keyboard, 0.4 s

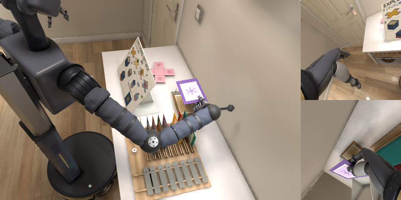R 326 837 698, -12 13 98, 12 99 -11, 0, tips 14 41 124, 23 53 126, 6 54 125, -10 43 56, -22 41 51. L -501 659 1096, 0 100 0, -66 0 -75, 96, tips 15 12 123, 21 -106 124, 4 -106 125, -13 -107 122, -28 -104 102. Base. Camera 1002, 5 78 63, 100 -6 0

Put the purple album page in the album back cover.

R> f44 w24 k1 e1 j3
